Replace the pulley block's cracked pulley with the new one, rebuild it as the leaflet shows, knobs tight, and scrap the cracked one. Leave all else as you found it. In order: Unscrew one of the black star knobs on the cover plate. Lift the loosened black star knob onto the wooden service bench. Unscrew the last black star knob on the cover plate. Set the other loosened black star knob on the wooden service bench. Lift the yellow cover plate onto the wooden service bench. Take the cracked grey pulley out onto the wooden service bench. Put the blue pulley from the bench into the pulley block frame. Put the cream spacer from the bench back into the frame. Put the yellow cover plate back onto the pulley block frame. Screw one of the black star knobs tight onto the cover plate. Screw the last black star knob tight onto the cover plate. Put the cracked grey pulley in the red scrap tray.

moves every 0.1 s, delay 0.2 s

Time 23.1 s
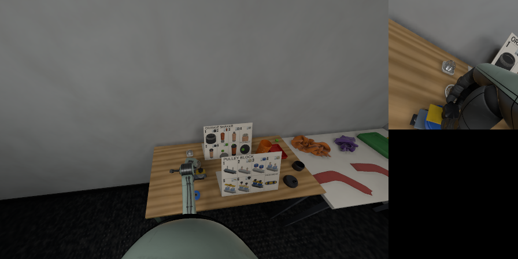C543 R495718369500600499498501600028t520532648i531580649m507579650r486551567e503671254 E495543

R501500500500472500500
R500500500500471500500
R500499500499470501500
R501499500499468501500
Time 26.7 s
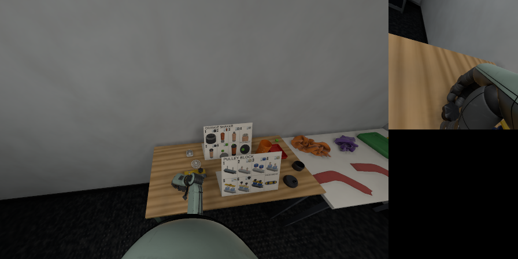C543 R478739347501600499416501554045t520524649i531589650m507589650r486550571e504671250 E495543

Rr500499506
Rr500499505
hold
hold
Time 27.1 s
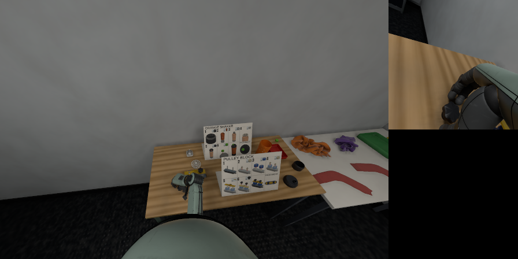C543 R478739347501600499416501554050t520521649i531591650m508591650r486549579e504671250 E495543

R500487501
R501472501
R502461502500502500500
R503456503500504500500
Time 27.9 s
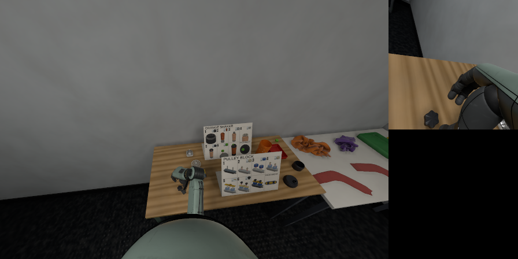C543 R482716350500600499428501570050t520521649i531591650m508591650r486549580e504672248 E495543

R518495511500527500500
R518496512500527500500
R518495512500528499500
R518495512501528499500
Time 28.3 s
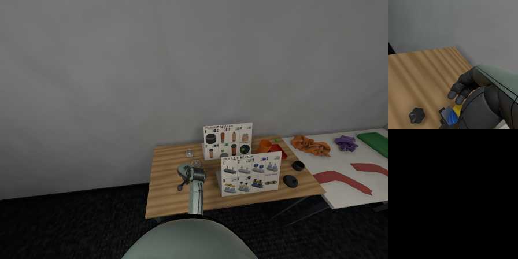C543 R489714354499600498457501590050t520521649i531591650m508591650r486549580e504672246 E495543

R519496512501528499500
R519496512500527499500
R518495513500527499500
R518495513500528499500
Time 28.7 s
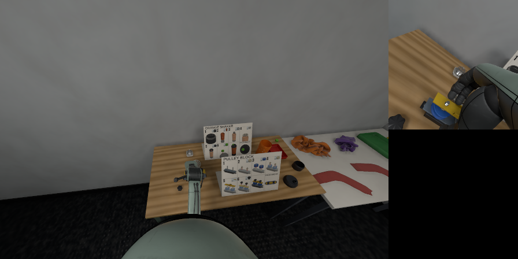C543 R497712360499600499498501600050t520521649i531591650m508591650r486549580e503672246 E495543

R518495513500528499500
R518496512500527499500
R518496512500527499500
R518496512500527499500
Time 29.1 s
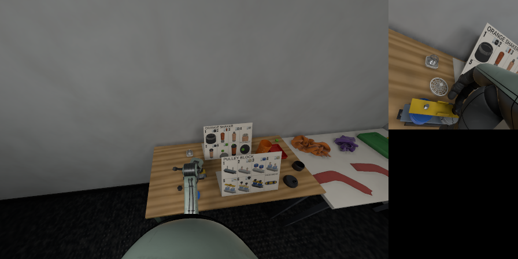C543 R505709365498600499540502592050t520521649i531591650m508591650r486549580e503671252 E495543

R518495512500526499500
R516496511500524499500
R512497508499519499500
R508498505499513499500
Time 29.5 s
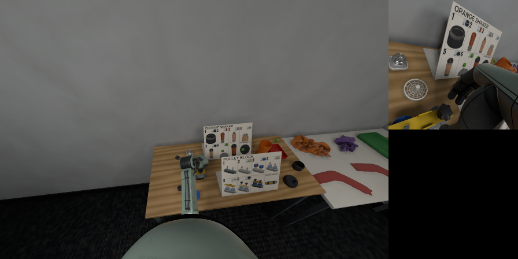C543 R513707371498600500575501567050t520521649i531591650m508591650r486549580e502670262 E495543

R504502503
R501506501
R500505500500500500500
hold
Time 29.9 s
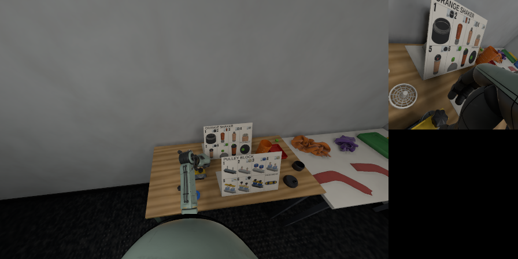C543 R515709372499600499580501560050t520521649i531591650m508591650r486549580e501669267 E495543

hold
R500512500
R500522500t500502500i500499500m500498500
R500523500t500503500m500499500
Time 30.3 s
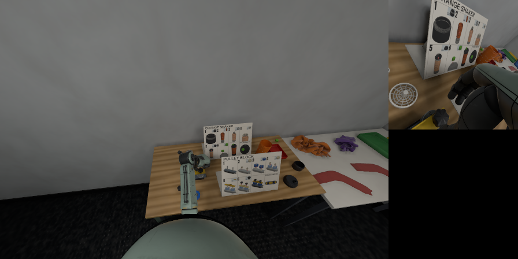C543 R515711372499600499580501560050t520521649i531591650m508591650r486549580e501669266 E495543

R500518500t500509499i500496500m500496499r500500498
R500511500t500501500i500498500m500499500r500499500
Rt500505500i500498500m500497500r500500499
Rt500497500i500501500m500501500r500500501
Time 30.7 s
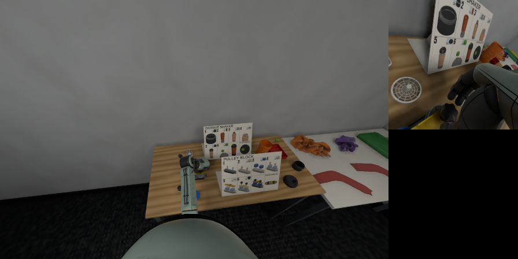C543 R515719372499600499580501560042t520526648i531588650m508588649r486548579e501669265 E495543

Rt500499500i500499500m500499500
Rt500502500i500496500m500496500
Rt500507500i500492500m500492500
Rt500510500i500490500m500490500
Rt500503500i500496500m500497500
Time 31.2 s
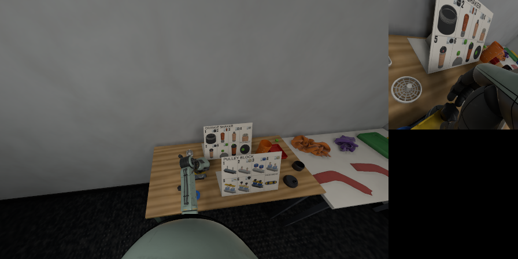C543 R515719372499600499580501560033t520529649i531582650m508582650r486549579e501669265 E495543

Rt501509498i499499499m500498499r500500499
Rt502524492i498492497m499491495r500500496
Rt504538485i498484494m499484492
R501499500500498500500r500500496
R502499501500486500500t504538485i498481494m499482493r500500497
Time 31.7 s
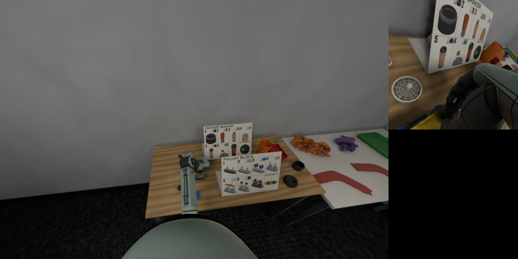C543 R515719372499600499580501560028t520532648i530580649m508580649r486549577e502669265 E495543

R502499501500474500500r500500497
R501499501501469500500r500501497
R500499502501469500500t498538485m501485494r500501497
R500499502501470500500
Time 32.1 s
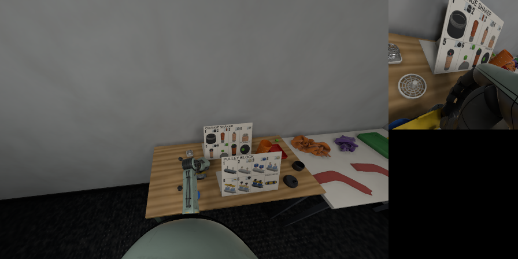C543 R515719372499600498557502582026t527533648i530580649m506577648r486549572e503670260 E495543

R499499502501470500500t494538485r500501497
R499499502501471500500
R500499501501472501500
R500500501500472501500t500534488i498484496m499485494r500501499
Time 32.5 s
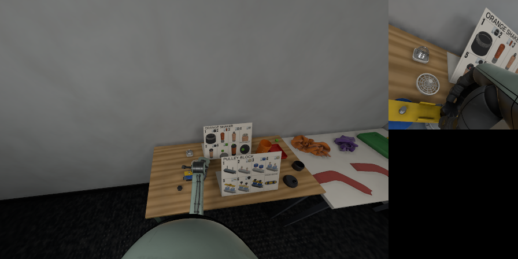C543 R515719372500600498521501598027t522533648i531579649m508578649r486550569e505671257 E495543

R500501504498480500500t501516496i499493499m500492498
R500503506496492500500t502500500i500501500m500499500r500500501
R499506509492499500500t502500500m500501500r500499501
R499508512488500499500i500503500m500502500
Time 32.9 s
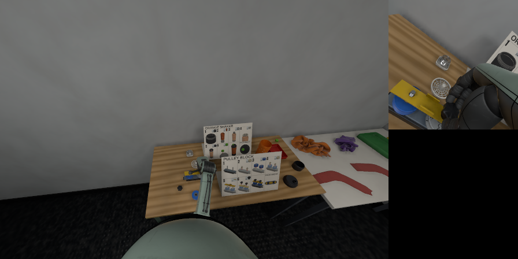C543 R515719373500600496488504599029t520529649i531578649m508578649r486551568e507670262 E495543

R499509514487500498500t501504499m500503500
R499508515487500498500t501506499i500503500m500503500
R502506513491501499500t500507498i500506500m500506500r500500502
R508502512t499508498i500510500m500509500r500499506
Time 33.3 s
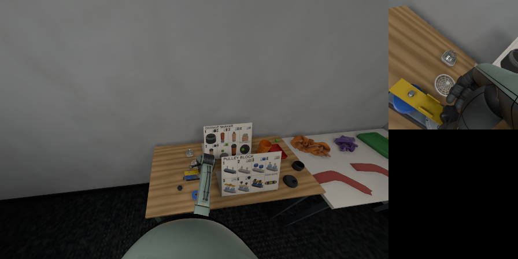C543 R515721376503598480487520597043t521518649i531581649m508580649r486550569e509666276 E495543

R510500513t498509499i500512501m500511501r500499507
R508500515500500500500t497510499i500511501m500510501r500499506
R503500517t500511499r500499505
R497499516t503511499i499502500
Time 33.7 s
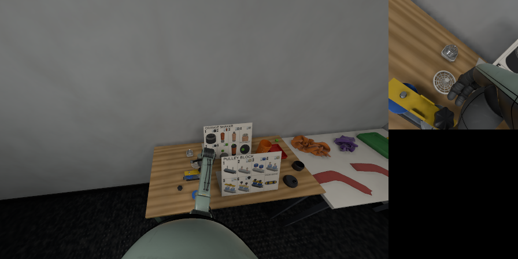C543 R518722380503597474488526596062t517512648i531594650m508593650r486549576e510664282 E495543

R491500513i499499500
R488500509t506508501i500499500r500500501
R486501503t507504501
R485501498t508499502
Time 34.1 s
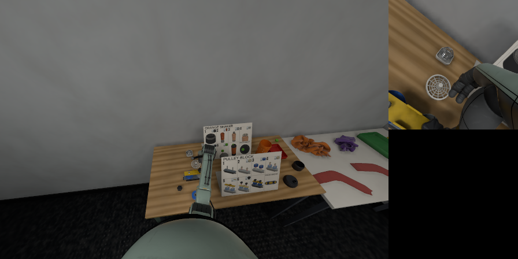C543 R517722385503597474487526596055t514522647i530596650m508596650r486548579e510661287 E495543

R485502494t508495501
R487502490t508491501
R491502486t506488501
R496502483t502486501
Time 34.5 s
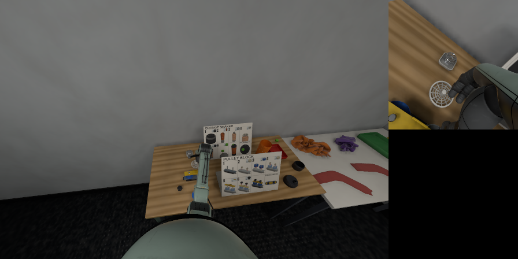C543 R511722385503597475488525596048t522528648i531596650m508596650r486548580e508662285 E495543

R502502483t498485501
R507502484t494486501
R512501488t492489500
R515501493t490493500
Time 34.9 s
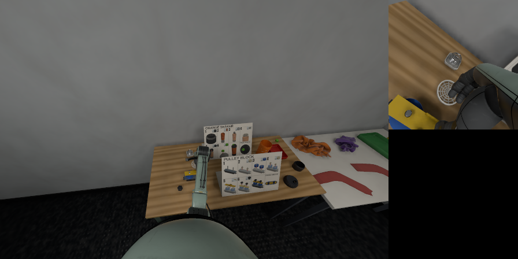C543 R511722380503597475488525596058t529518649i531596650m508596650r486548580e508664280 E495543

R515501499t490498499
R514500504t492502500
R511499508t494505500
R508499512t496507500
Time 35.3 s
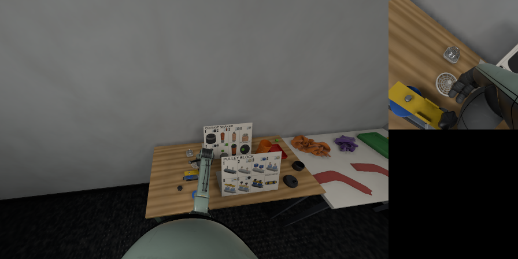C543 R516722378503597475488525596069t520507649i531596650m508596650r486548580e510665279 E495543

R503499514t499509500
R498499514t501510500
R492500511t503508500
R488500509t506508500
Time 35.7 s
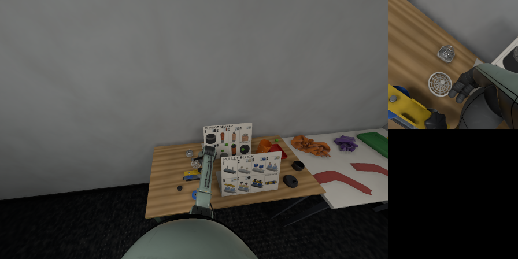C543 R518722383503597474488526596065t513511649i531596650m508596650r486548580e511662285 E495543

R485500504t508507500
R484501500t511505500
R483502494t514501501
R484503488t516496501
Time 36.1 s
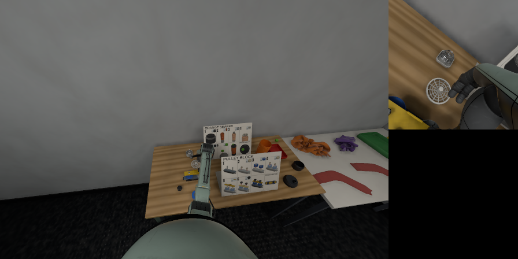C543 R514721386503597475487526596055t509522647i531596650m508596650r486548580e509661287 E495543

R490503484t512490502
R495503482t507487502
R502501483t501486501
R507500485t497489500
